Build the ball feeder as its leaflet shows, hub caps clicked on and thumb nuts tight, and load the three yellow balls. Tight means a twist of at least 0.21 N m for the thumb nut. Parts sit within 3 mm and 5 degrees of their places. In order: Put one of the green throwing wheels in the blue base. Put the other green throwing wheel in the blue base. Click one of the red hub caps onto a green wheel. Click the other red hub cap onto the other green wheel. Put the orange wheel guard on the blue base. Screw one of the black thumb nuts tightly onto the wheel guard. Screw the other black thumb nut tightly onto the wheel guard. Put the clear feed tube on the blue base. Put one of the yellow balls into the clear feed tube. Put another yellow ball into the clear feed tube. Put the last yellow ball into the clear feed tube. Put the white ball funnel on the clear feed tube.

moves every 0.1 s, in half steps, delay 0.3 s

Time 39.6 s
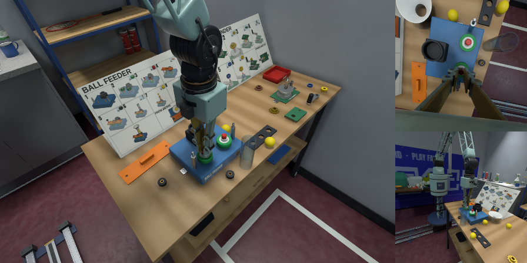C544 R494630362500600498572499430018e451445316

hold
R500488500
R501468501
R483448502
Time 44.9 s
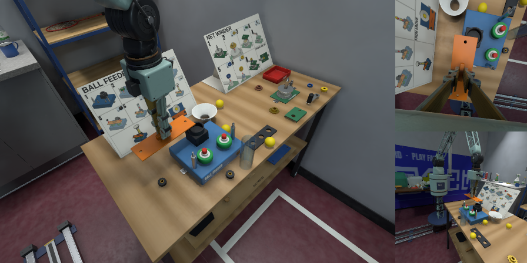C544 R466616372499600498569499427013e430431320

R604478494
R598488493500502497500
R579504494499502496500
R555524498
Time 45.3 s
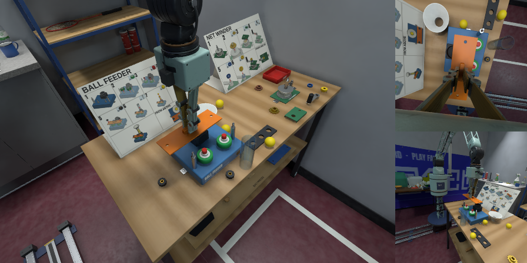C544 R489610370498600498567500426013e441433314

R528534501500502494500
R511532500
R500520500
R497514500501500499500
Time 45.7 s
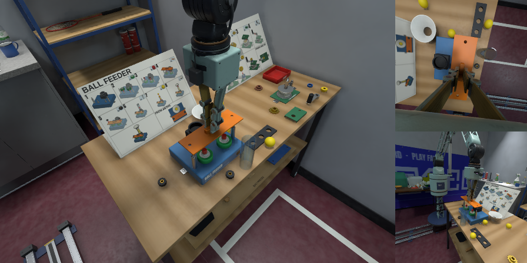C544 R503614370498600497566499425013e449440314

R499510499
hold
hold
hold
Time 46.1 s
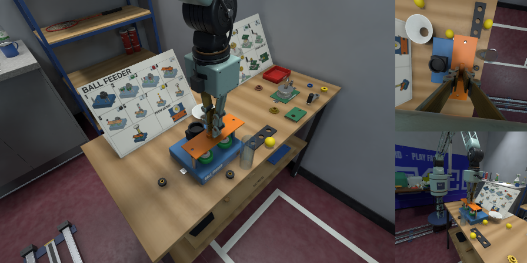C544 R503617370500600498566498425013e449442315

R499502501
R499506501
R500510503
R501512501
R500510500
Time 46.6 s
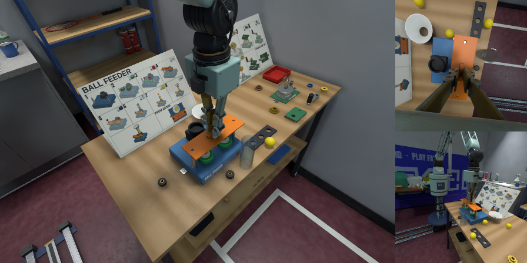C544 R503618370500600498566498425013e450442315

R499508499
hold
hold
hold
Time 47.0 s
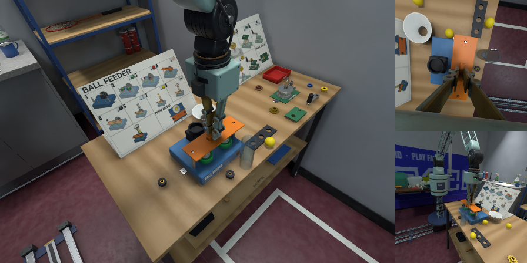C544 R503620370500600498566498425013e450444316

R503506500
R503514500
R500516500
R500512500
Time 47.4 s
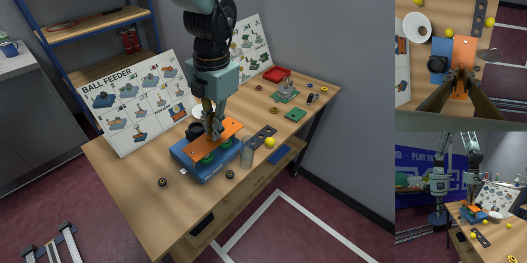C544 R503621370500600498566498425013e451444316

R500508500
R500508500
hold
hold
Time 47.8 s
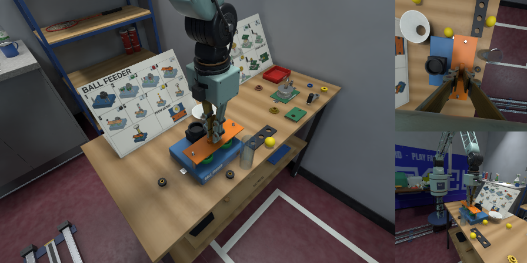C544 R503624370500600498566498425013e452446317

R500502500500500500515
R500502500500500500513
hold
hold
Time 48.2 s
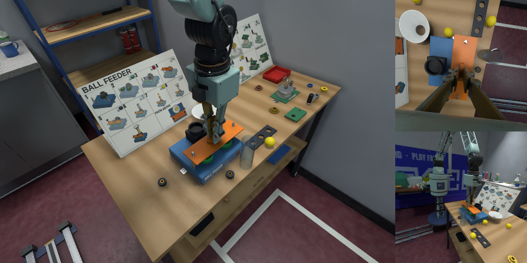C544 R503624370500600498566498425013e452446317

R500496500
R500474500
R493448498
R468434486500494500500
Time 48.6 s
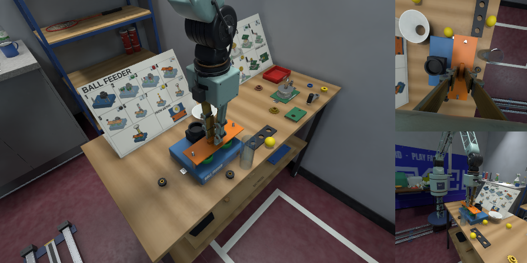C544 R503624370500600498566498425026e452446317

R443440474500488500500
R422476461500484500500
R411514454499480501500
R407536453497478503500
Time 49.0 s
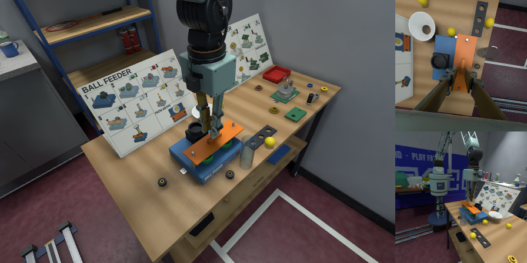C544 R496612367501600499569499427026e445435312

R407536456497480503500
R411544457497482503500
R416558460497482503500
R429576468497484503500
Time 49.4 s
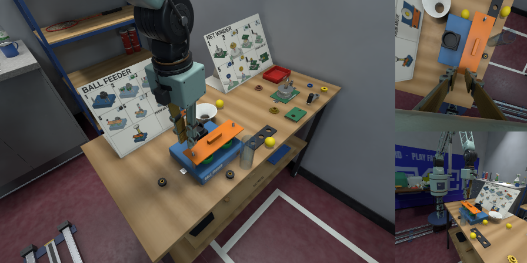C544 R476617357502600499579498439026e437429312

R441584475498488504500
R458578482498492504500
R469560485500494503500
R481542491
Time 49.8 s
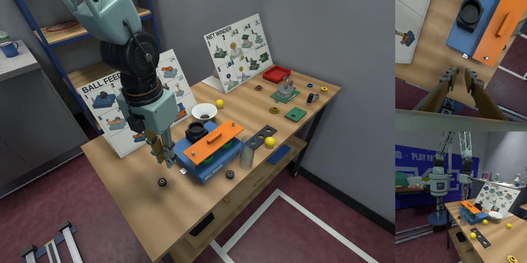C544 R460632350501600498586498449026e436435320

R493532496500498500500
R497522497
R499514499
hold
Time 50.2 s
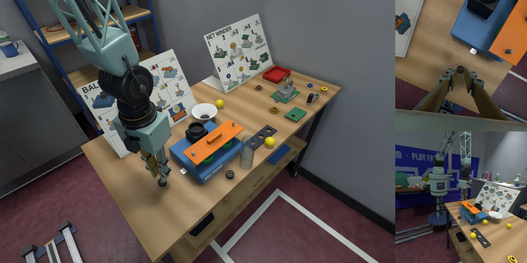C544 R456643348501600498587498451026e439443325

R500502500
hold
hold
R500500500500500500519
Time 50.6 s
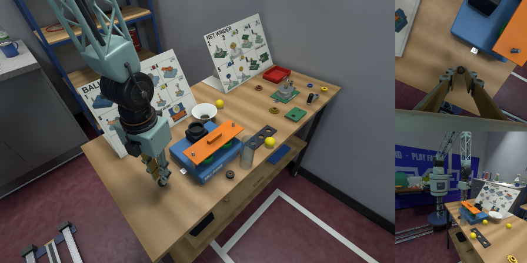C544 R456645348501600498587498451026e439445326

hold
hold
hold
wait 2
R500506500
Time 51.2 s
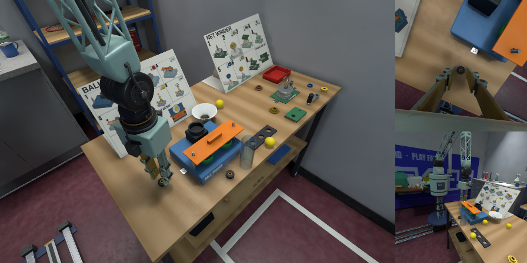C544 R456645348501600498587498451045e439445326

R499518499
R499526499
R499524501
R499518501
R500514500
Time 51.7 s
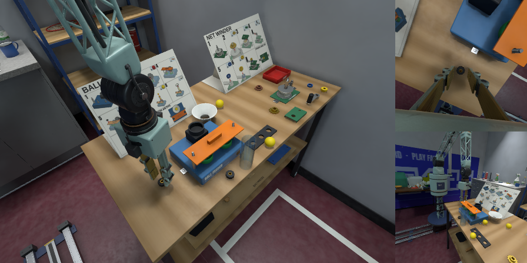C544 R455648347501600498587498451045e441448328

R500510500
hold
hold
hold
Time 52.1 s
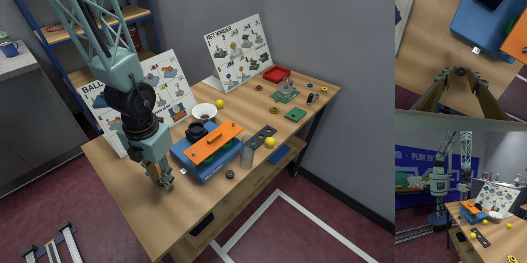C544 R455652348501600498587498451045e442451330

R500500500500500500475
hold
hold
hold
hold
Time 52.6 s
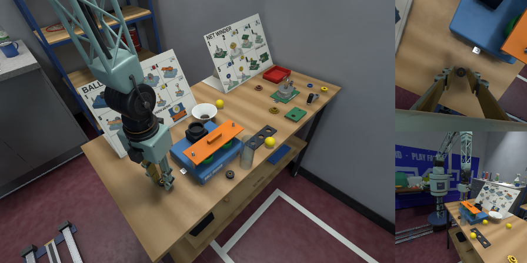C544 R455652348501600498587498451045e441451330

hold
R500488500
R501468501
R508440503500496500500
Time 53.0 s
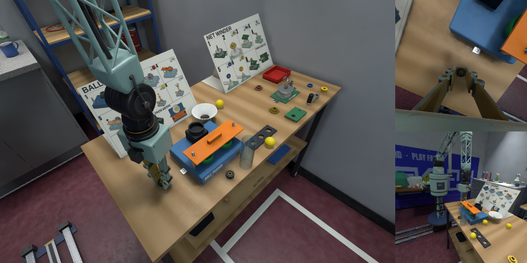C544 R455652348501600498587498451028e441451330

R522418506499492501500
R536402510499488501500
R545398513499486501500
R548400513499484501500
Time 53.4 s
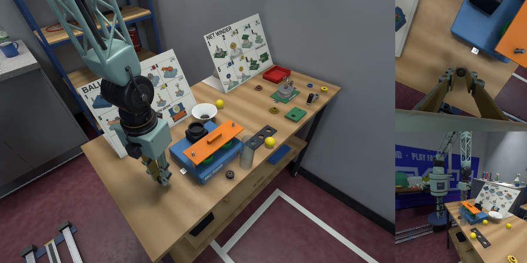C544 R457643348501600499588498453028e438441324

R552402512499482501500
R560418512500480500500
R576440517500474500500
R577476518499474499500
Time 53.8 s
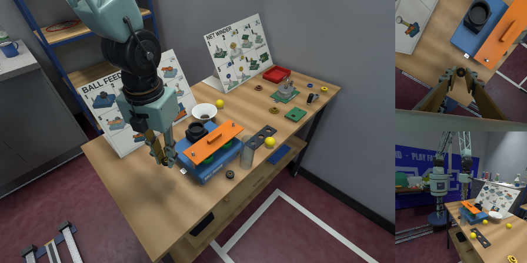C544 R466620351501600498593499464028e435426311

R562514516499482499500
R536534510500490497500
R517536506502494496500
R506524503
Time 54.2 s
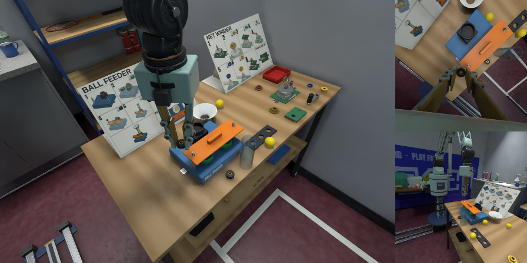C544 R481610354500600498598500481028e440427307

R501516501
R501510501
R500504500
hold
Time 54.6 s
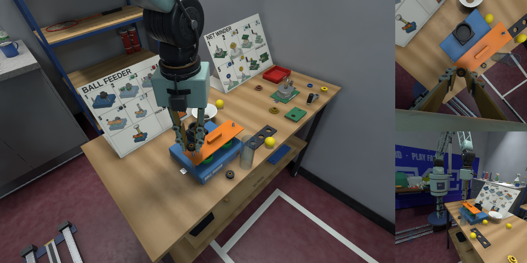C544 R484617355501600498599498484028e442431310

hold
R500504500
R500508500
R500512500
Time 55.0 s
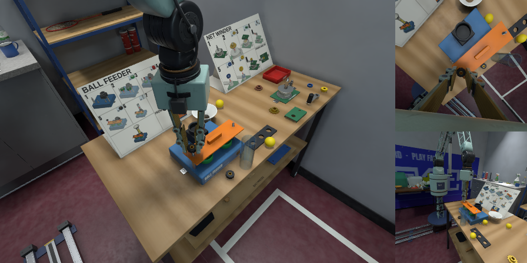C544 R484618355502600499599498484028e443431310

R499514499
R499518499
R500518500
R501514501
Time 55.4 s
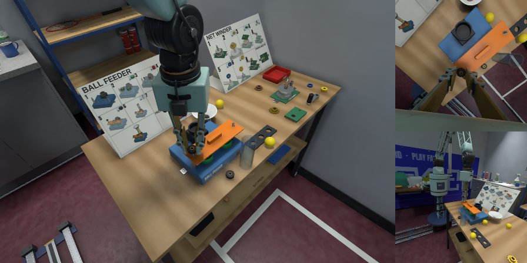C544 R484620355501600498599498484028e443433311

R499506501500506500500
R499506501500534500500
R500506500500566500500
R500506500501580501500
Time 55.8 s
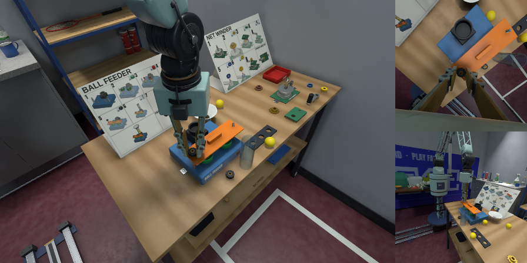C544 R484622355502600498598498483028e444434312

R500506500501582501500
R500506500500584500500
R500506500500584500500
R500506500500582500500
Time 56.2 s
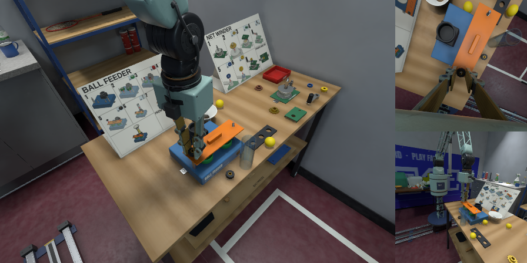C544 R485622354500600498575498434028e445434312

R500504500500582500500
R500504500500584500500
R501506499500584500500
R500506500500582500500
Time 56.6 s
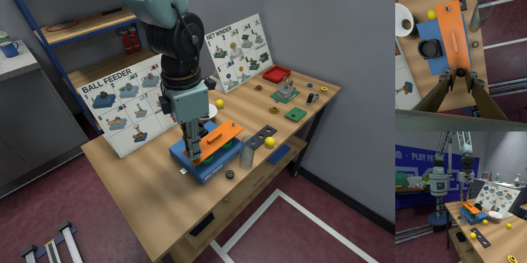C544 R485622354499600498521498402028e444434312

R500504500500582500500
R500504500500584500500
R500504500500578500500
R500504500500548500500
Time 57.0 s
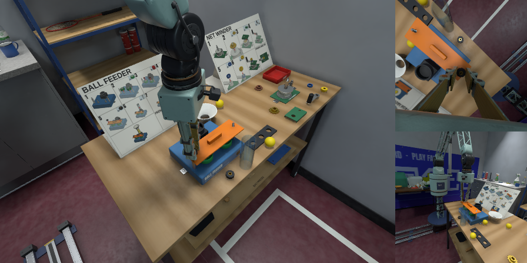C544 R485622353498600499460498408028e445434312

hold
hold
hold
R500504500500500500514
